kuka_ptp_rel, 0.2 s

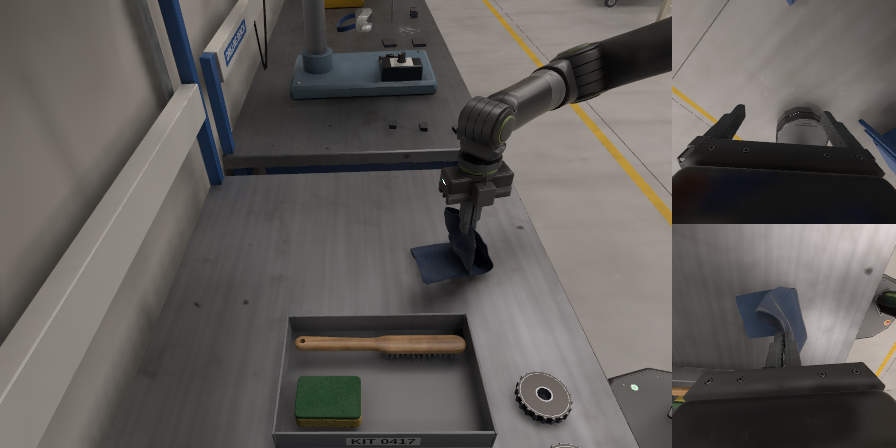R joints 5 58 88 58 -94 125, 420 -550 999, 0 0 -100, -82 57 0, 3. L joints 44 9 54 10 -97 5, 641 234 950, 0 0 -100, 0 -100 0, 110. Torso joints 879. Camera 1010 -242 1547, -50 -57 -65, -72 69 -5

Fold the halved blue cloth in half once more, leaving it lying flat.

R: GRIP(0.0)
